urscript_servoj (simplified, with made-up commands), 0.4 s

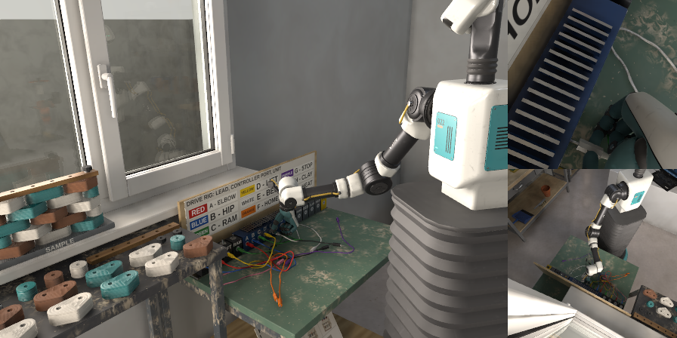R joints 9 32 70 20 -77 144, 406 -538 30, 56 10 -82, -69 -49 -53, 0, tips 18 35 106, 19 55 108, 6 45 63, -10 43 56, -22 42 51. Torso joints 385. Base. Camera 685 920 783, -13 -94 -30, -99 15 -4
servoj([0.1562, 0.5661, 1.2188, 0.3513, -1.3384, 2.5141])
rq_move(255)
set_thumb([0.018, 0.035, 0.106])
set_index([0.019, 0.055, 0.108])
set_middle([0.006, 0.045, 0.063])
set_ring([-0.010, 0.043, 0.056])
set_little([-0.022, 0.042, 0.051])
set_torso([0.385])
set_base([0.000, 0.000, 0.0000])

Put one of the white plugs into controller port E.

servoj([0.2188, 0.5605, 1.1425, 0.3523, -1.3593, 2.5141])
set_thumb([0.021, 0.057, 0.090])
set_index([0.025, 0.032, 0.090])
set_ring([-0.010, 0.043, 0.055])
set_base([0.000, 0.000, 0.0004])
